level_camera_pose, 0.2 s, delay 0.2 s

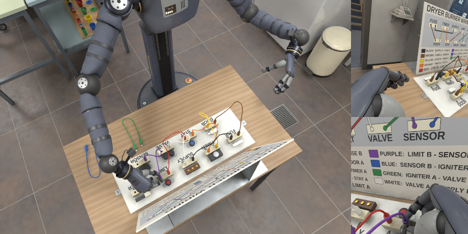R -114 1082 284, 58 73 36, 47 6 -88, 3, tips 14 34 125, 16 60 126, 7 45 62, -10 43 56, -22 42 51. L 380 991 690, -76 59 -27, -27 9 96, 96, tips 15 12 123, 21 -106 124, 4 -106 125, -13 -107 122, -28 -104 102. Camera 1131, -4 89 46, 100 4 0
R471770321558573536547506412003t500500500i500500500m500500500r500500500l500500500 L595748423424559473473509596096t500500500i500500500m500500500r500500500l500500500

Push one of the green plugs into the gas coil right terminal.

R471770321558573536548506412011t501495500i499505500m500499506r500498506l500498505
